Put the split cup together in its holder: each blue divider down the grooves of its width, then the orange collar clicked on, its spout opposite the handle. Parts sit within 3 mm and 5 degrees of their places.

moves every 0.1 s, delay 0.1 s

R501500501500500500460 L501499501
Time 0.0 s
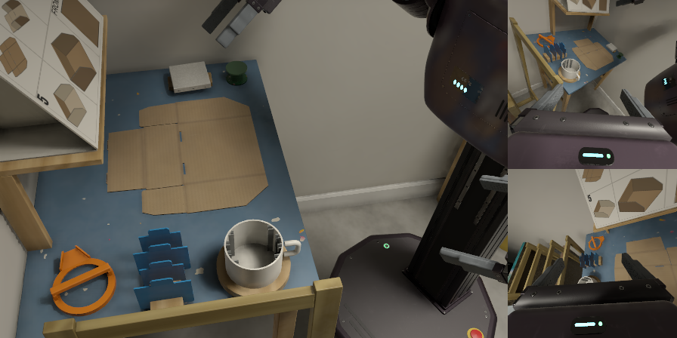C549 R484624426434560454472538588110e543603528 L572639347441553560556473579110e684633311

R501505498501497502460e502500500
R501513494504493504460e501504502
R502521492506490506500e500508502
R502526489507487507460e503505503 L501500500
R502528487507486508460e504501502
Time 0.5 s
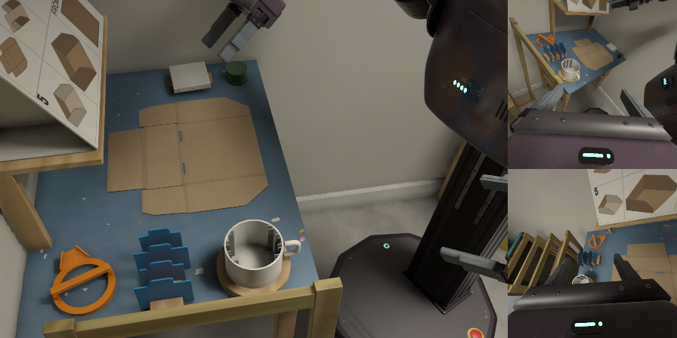C549 R485631423436558450459530586074e543604529 L572639347441553560556473579110e684633310

R502529487508486508460
R501528487508485508460
R500528486507485508464
R499527486507486508500
R499527485508486508500
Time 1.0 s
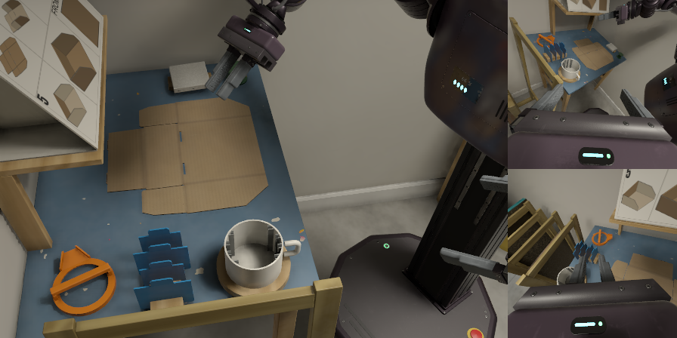C549 R484648415442557441434510574017e543605529 L572639347441553560556473579110e684633311

R496527483506494505500
R492528482502506502500
R489529481500514501500
R487529480500517500500
R486528478500518500500
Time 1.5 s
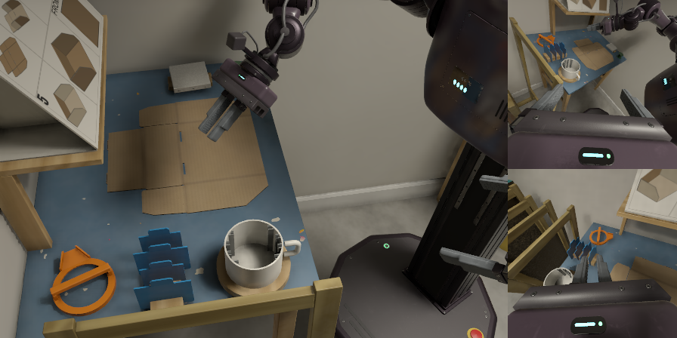C549 R480663405437557448437501578016e527626519 L572639347441554560556473579110e684633311

R485527476500518501500
R484527475500518501500
R484528475500519500500
R485529476500519500500
R484530478500517501500
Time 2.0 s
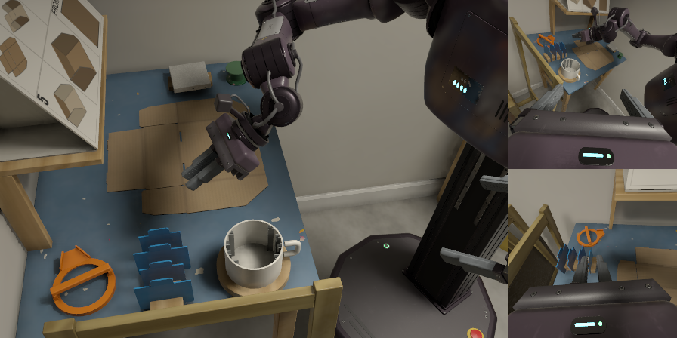C549 R471680391423558472466500594016e516656489 L572639346441554560556473579110e684633311

R484531483500514501500
R486530491
R488525497499502500500
R492512502
hold
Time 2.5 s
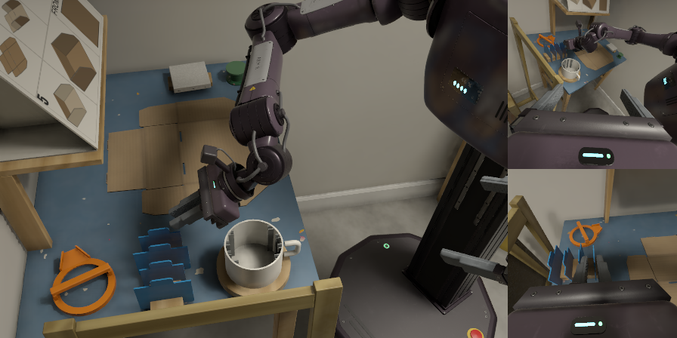C549 R464696384419557486482499598016e511653476 L572639346441553560556473579110e684633311

R500499502
hold
hold
hold
hold
R501498502
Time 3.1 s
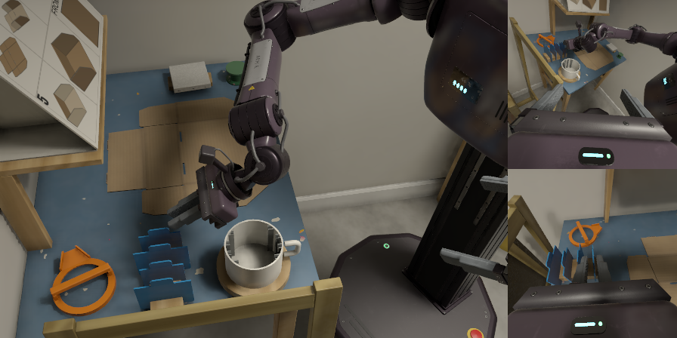C549 R463696384419557485482500598016e510652477 L572639346441553560556473579110e684633311

hold
R501499502
hold
hold
R492504499
R484509498
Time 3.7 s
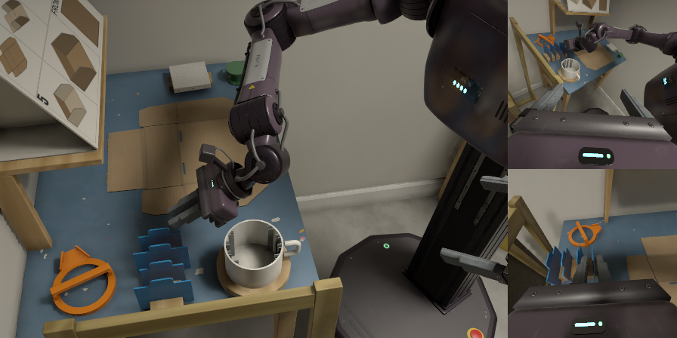C549 R463696384419557485482500598016e511652477 L572639346441553560556473579110e684633311

R483509499
R487510499
R490510500
R493509500
R497505500
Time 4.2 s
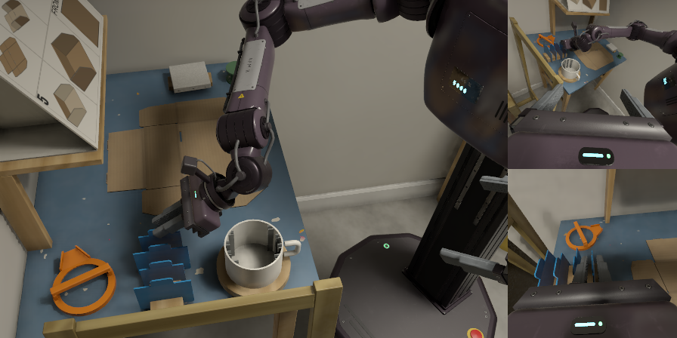C549 R455702383419557485482500598016e508647475 L572639346441553560556473579110e684633311

hold
hold
hold
R500499501500500500484
hold
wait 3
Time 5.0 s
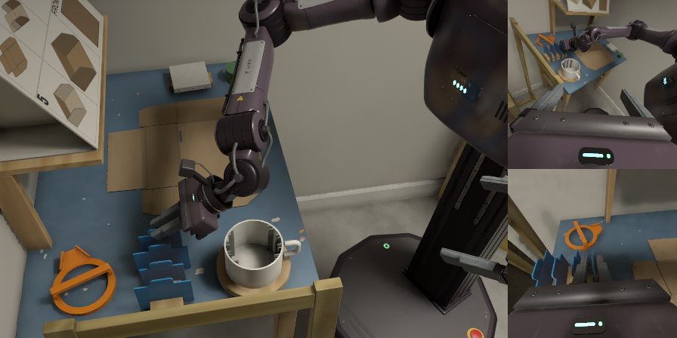C549 R455703383419557485482500598016e508647475 L572639346441553560556473579110e684633311

hold
hold
hold
R501493502
R501483502
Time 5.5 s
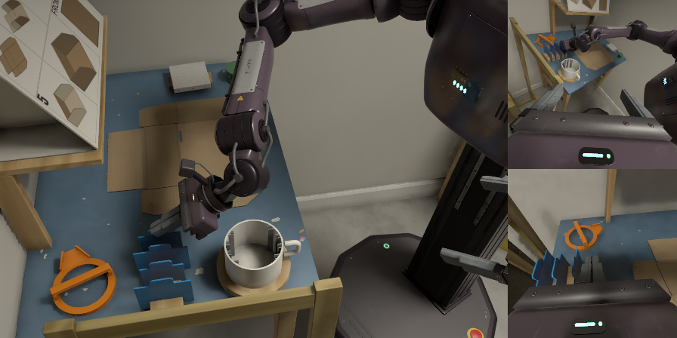C549 R455703383419557485482500598001e508647475 L572639346441553560556473579110e684633311

R500474501
R500468501
R502462501
R504457500
R510460500
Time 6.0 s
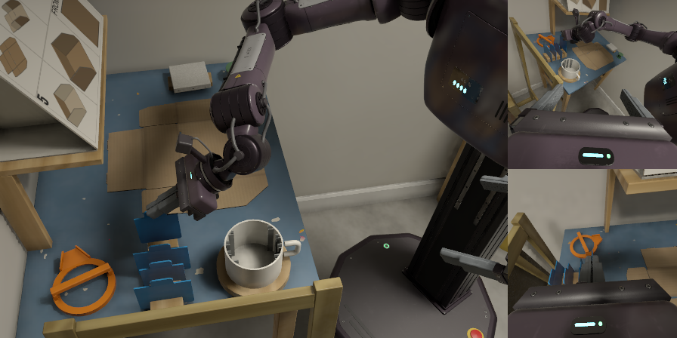C549 R455686383419557485482500598001e509649475 L572639346441553560556473579110e684633311

R519473500
R525482498
R531488499e544560467
R540496502e550554481
R547499505e541537495
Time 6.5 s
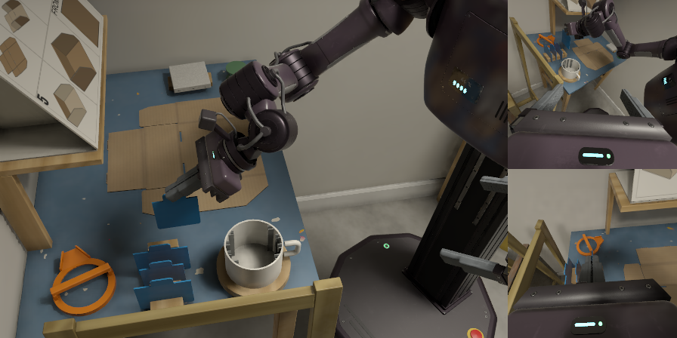C549 R467674382420558485481500598001e522671461 L572639346441553560556473579110e684633311

R549500503500501501500e527522506
R546504503e518513510
R541509504e515510509
R535511504e513508508
R530511505e510506507
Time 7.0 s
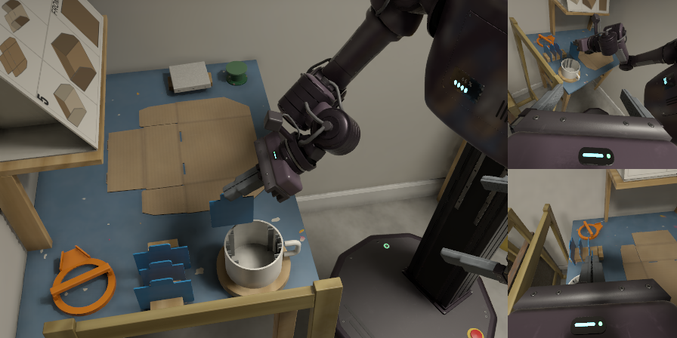C549 R492677384419557485482500598001e538684463 L572639346441553560556473579110e684633311

R520508505
R509504503
hold
hold
hold
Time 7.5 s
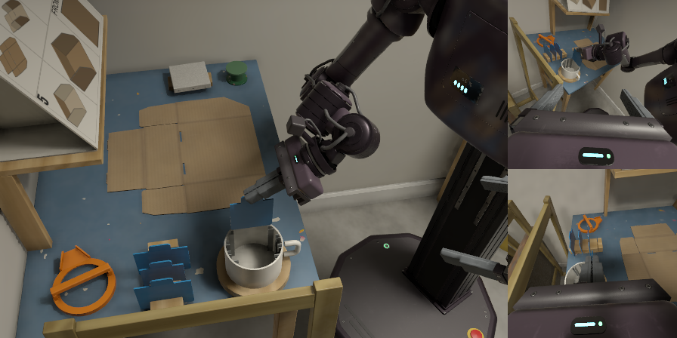C549 R499680385419557485482500598001e541686466 L572639346441553560556473579110e684633311

R500505501
R500512501
R500517502
R500520501
R500525501
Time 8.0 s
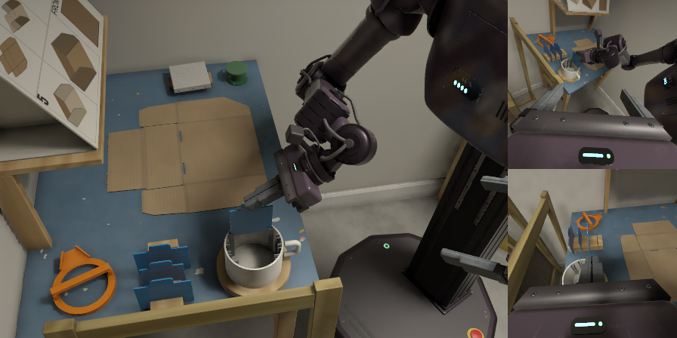C549 R499686385419557485482500598001e539685468 L572639346441553560556473579110e684633311

R500530501e476482513
R500529501e475480510
R500524502e483485504
R501517502e490490501
R501510502e494494500
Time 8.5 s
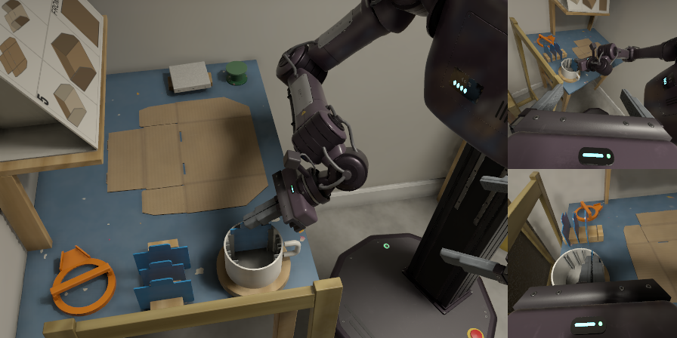C549 R499700385419557485482500598001e528677473 L572639346441553560556473579110e684633311

R500504502e497497499
Re499499499
hold
hold
R501501501500500499514
R501501501500500500507
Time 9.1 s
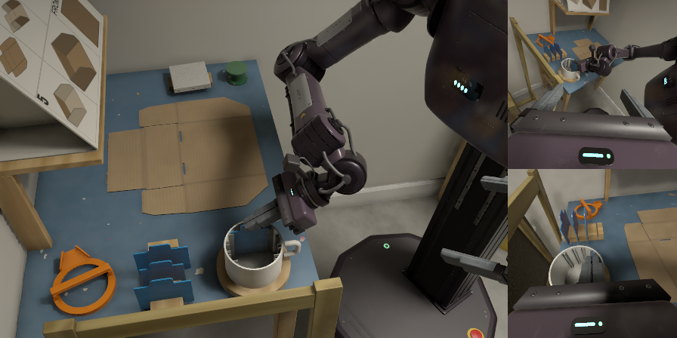C549 R499702385419557485482500598001e527675473 L572639346441553560556473579110e684633311

hold
hold
hold
hold
R500492501
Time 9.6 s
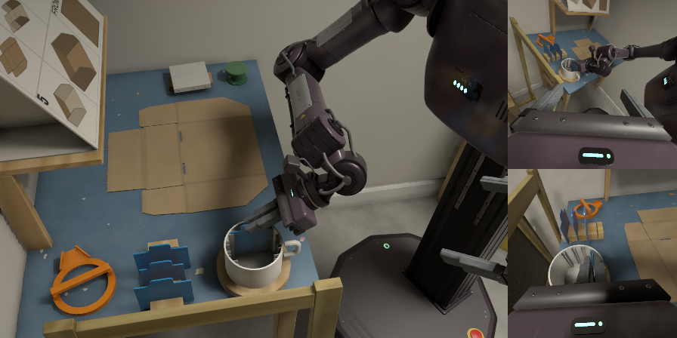C549 R499703385419557486482500598007e527675473 L572639346441553560556473579110e684633311

R500481501
R492478499
R478484495
R466491491
R458498489
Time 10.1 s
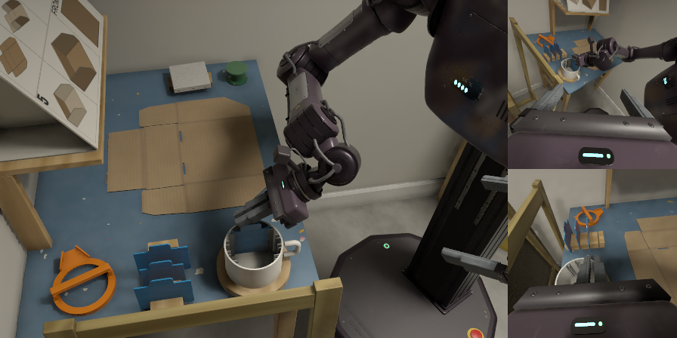C549 R492695383419557485482500598007e528677472 L572639346441553560556473579110e684633311

R456501488
R456501489
R460501492
R467500494
R479500496
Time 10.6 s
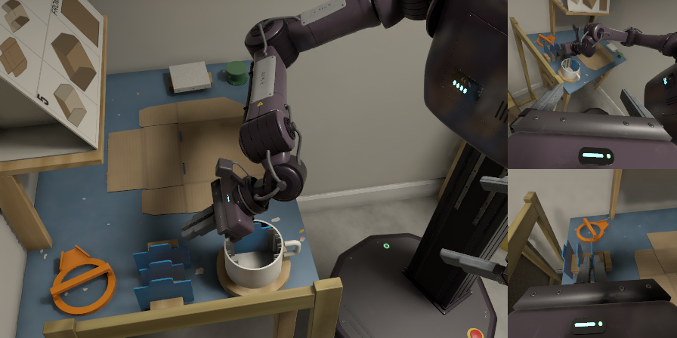C549 R469696376419557486483500599007e511656466 L572639346441553560556473579110e684633311

hold
R500499501
hold
hold
hold
R492505500500500500509
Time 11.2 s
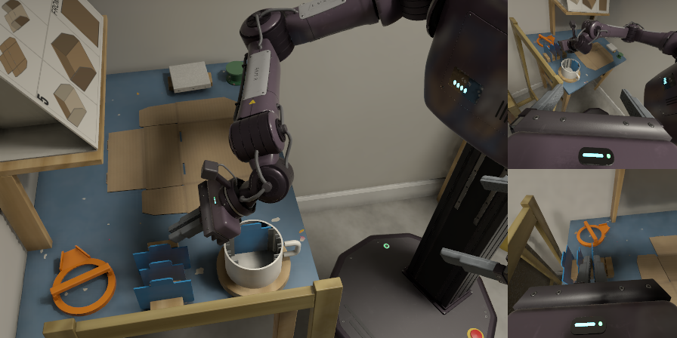C549 R465695375419557486482500598007e509650466 L572639346441553560556473579110e684633311

R484509499
R483510499
R487510499
R491510499
R494509500
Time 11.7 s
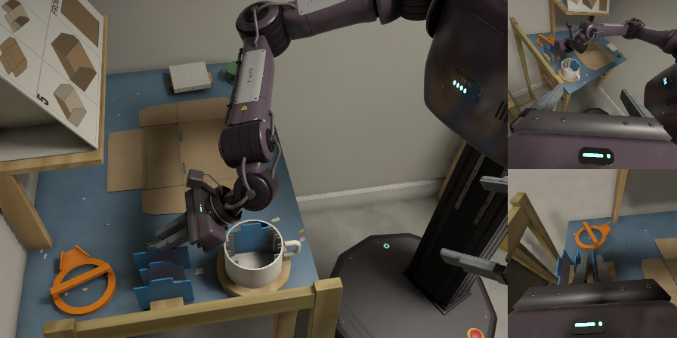C549 R458700374419557486483500598016e507645464 L572639346441553560556473579110e684633311

R497505501
hold
R500500501
hold
R501499501500500501484
hold
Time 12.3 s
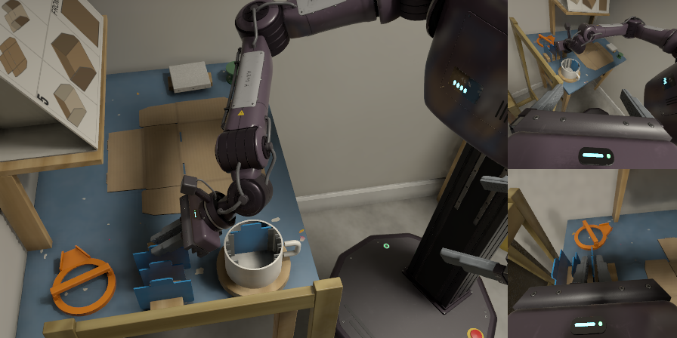C549 R456703374419557486482500598016e506644464 L572639346441553560556473579110e684633311

hold
hold
hold
hold
R500497501
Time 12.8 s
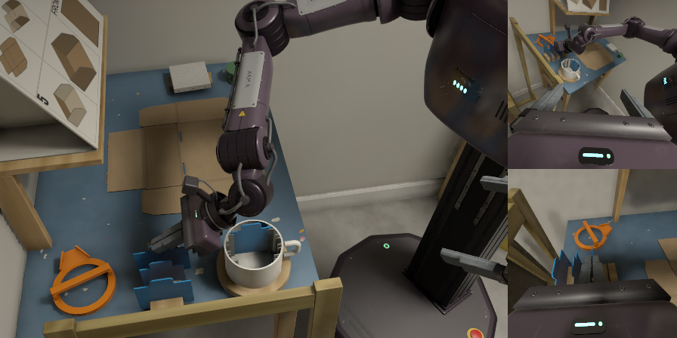C549 R456703374419556486482500598002e506644464 L572639346441553560556473579110e684633311

R500487502
R501475502
R501464501
R501457501
R508453501
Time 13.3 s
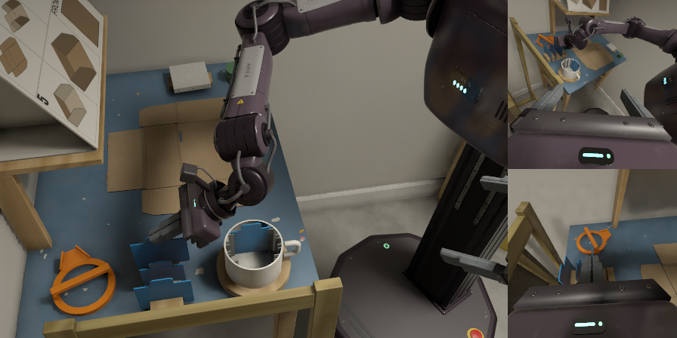C549 R456693374419556485482500598002e506645465 L572639346441553560556473579110e684633311

R515455502500500500500
R520470501e519539477
R523487502500500500500e532554480
R524497505e537552484
R525497506500501500500e534539488
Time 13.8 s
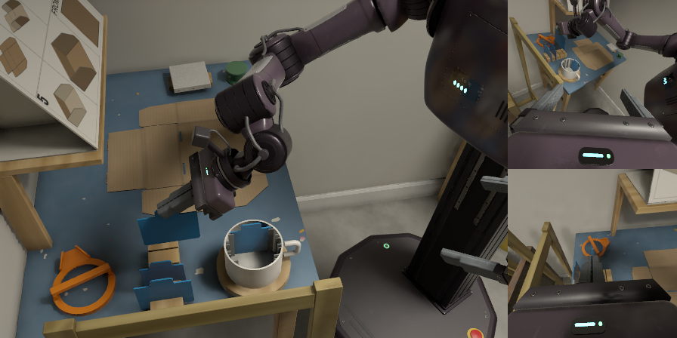C549 R464675374419556484481500598002e516662457 L572639346441553560556473579110e684633311

R533497506e533533494
R545499507e534530502
R550503508e526523511
R549507508e518515514
R542511508e514510511
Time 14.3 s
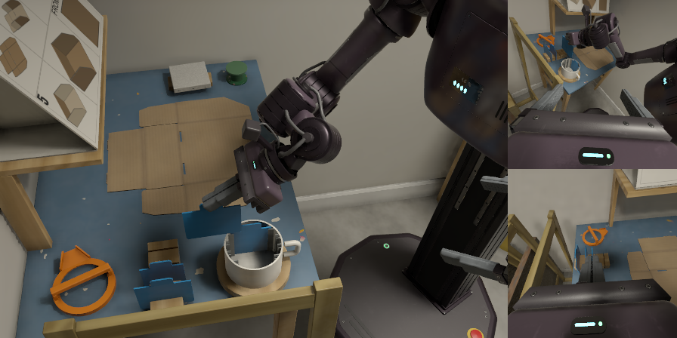C549 R485675377419557485482500598002e535682456 L572639346441553560556473579110e684633311

R534513506
R522510504
R509504502
hold
hold
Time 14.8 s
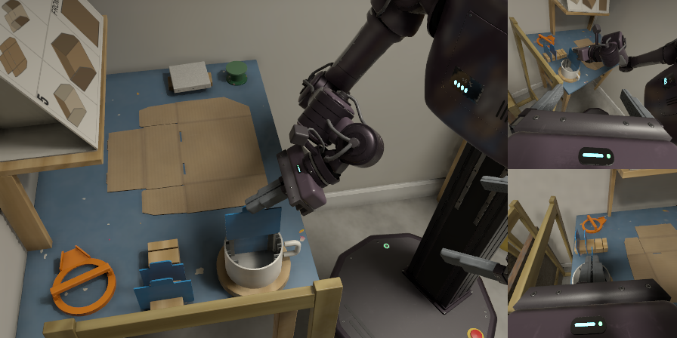C549 R500680380419556485482500598002e540685461 L572639346441553560556473579110e684633311

R500500502
R500505501500501500500
R500511501e489494506
R500517501501501500500e484490511
R500521502500501500500e485490510 L500499502
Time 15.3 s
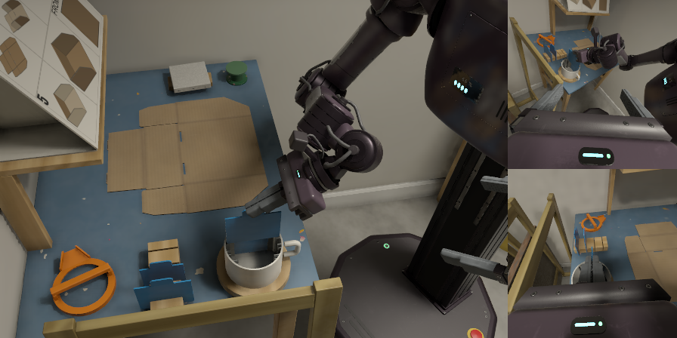C549 R500683380419556486483500599002e538684462 L572639346441553560556473579110e684633311

R500525502
R501530501
R501529501
R500524501
R500517501
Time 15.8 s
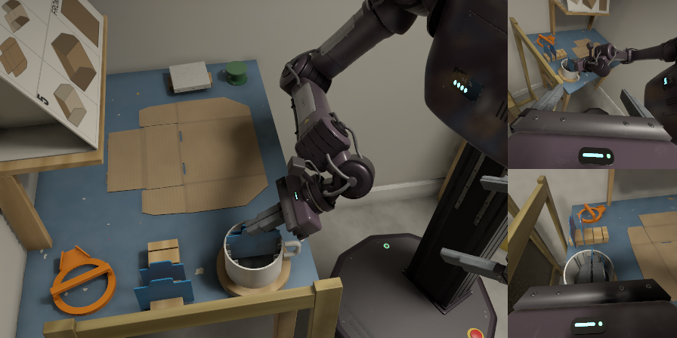C549 R500698380418556487484500599002e530678467 L572639346441553560556473579110e684633311

R500511502
hold
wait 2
R500501502501500500515
R500501502500500500507
R500501502500500500500
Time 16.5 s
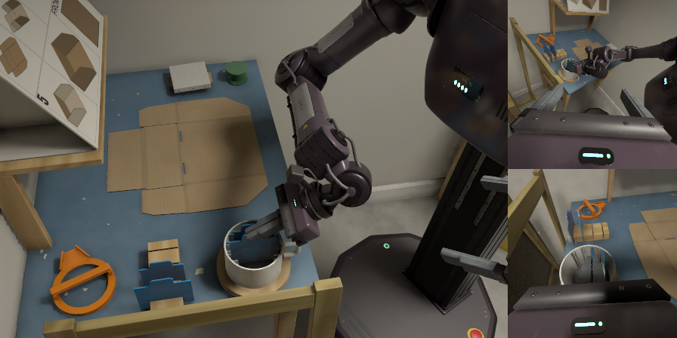C549 R500702380418556487484500599002e527676467 L572639346441553560556473579110e684633311

hold
hold
hold
R501497501
R501487500
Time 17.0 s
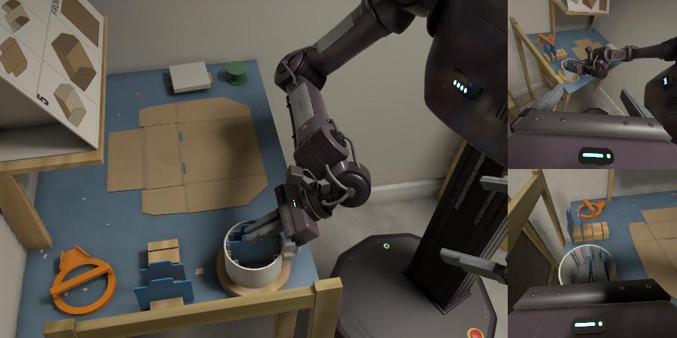C549 R499703380418556487484500599007e527676467 L572639346441553560556473579110e684633311

R498477499
R485480495
R471488491
R462495487500499500500
R458500484
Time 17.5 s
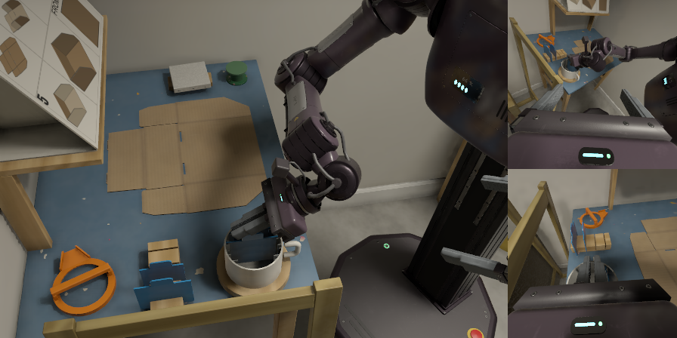C549 R491695376418556487484499599007e527676464 L572639346441553560556473579110e684633311

R456501484499499500500
R458501485
R464500489
R473500492
R486500497
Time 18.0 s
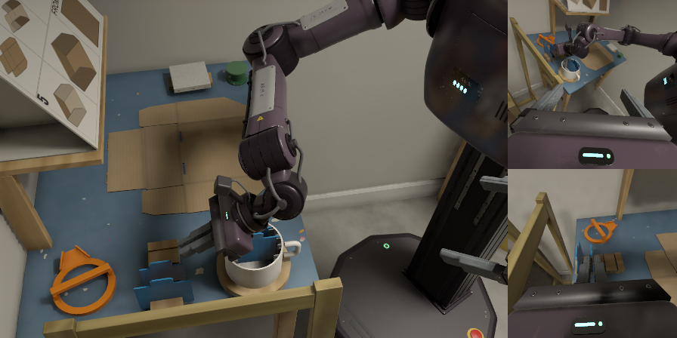C549 R469696367418556486483500599007e510654457 L572639346441553560556473579110e684633311

hold
R501499501
hold
hold
hold
R493504500500500501509
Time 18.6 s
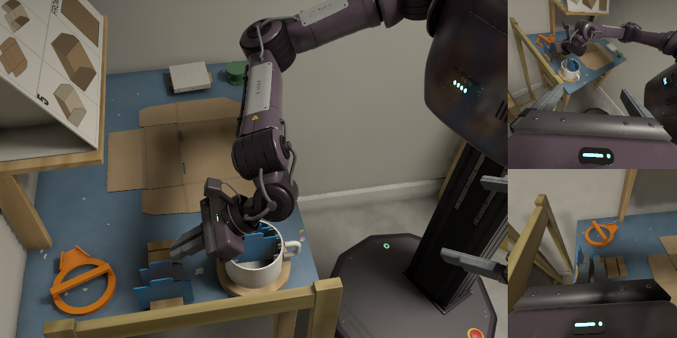C549 R466696366419556485482500598007e509650457 L572639346441553560556473579110e684633311

R485509499
R483510499
R486510499
R490510499
R494510500
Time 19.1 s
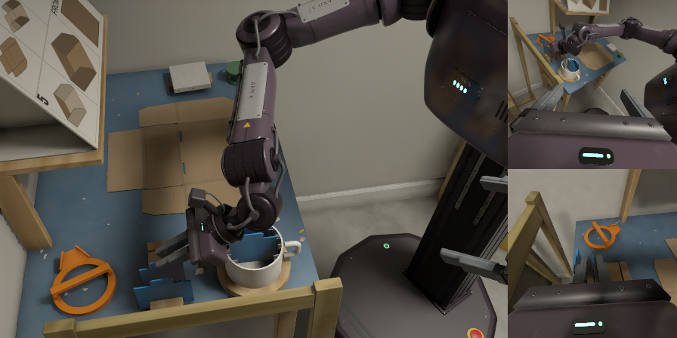C549 R459701365418556486483500598016e507645455 L572639346441553560556473579110e684633311

R497506501
hold
hold
hold
R501499501500499500484
hold
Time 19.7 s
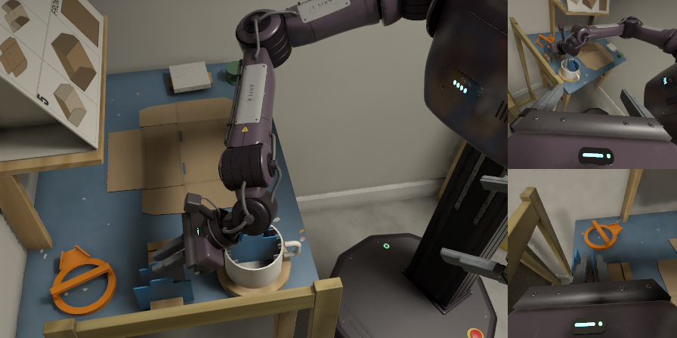C549 R458703365418556485482500598016e507644454 L572639346441553560556473579110e684633311

hold
R500499502
hold
hold
R500492501
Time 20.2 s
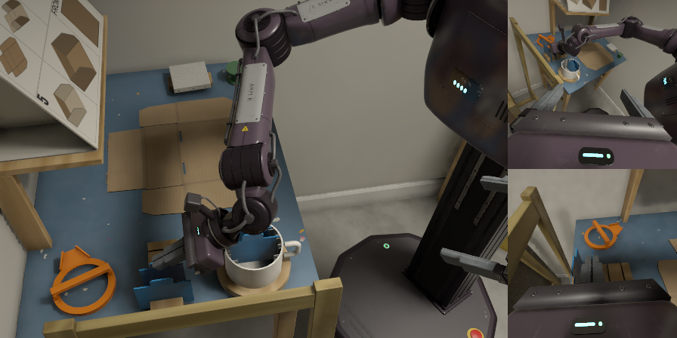C549 R458703365418556485482500598002e507644455 L572639346441553560556473579110e684633311

R500480501
R501469502
R501461502
R504456501
R511453501
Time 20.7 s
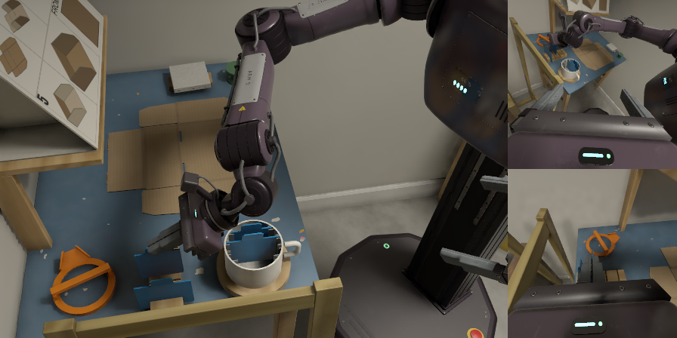C549 R458688365418556485481500598002e507644456 L572639346441553560556473579110e684633311

R519461501500501500500
R526479500e522540476
R529492501e533552481
R530497504e536549487
R538498505e537543492
